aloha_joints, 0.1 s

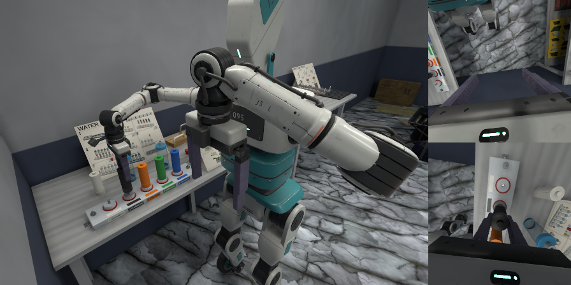R joints 88 68 -90 103 -91 88 35, 442 -367 946, 0 0 -100, -1 -100 0, 41. L joints 110 37 -74 99 112 -115 69, 406 170 1186, 0 0 -100, 0 100 0, 128. Torso joints 394. Base. Camera 669 468 1516, -58 -66 -48, -74 67 -2
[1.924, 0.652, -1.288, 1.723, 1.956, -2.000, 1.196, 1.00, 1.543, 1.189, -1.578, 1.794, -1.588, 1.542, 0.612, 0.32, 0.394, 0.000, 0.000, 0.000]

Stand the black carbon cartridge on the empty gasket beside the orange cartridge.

[1.924, 0.653, -1.288, 1.723, 1.956, -2.000, 1.196, 1.00, 1.533, 1.189, -1.581, 1.796, -1.595, 1.531, 0.614, 0.24, 0.394, 0.000, 0.000, 0.000]
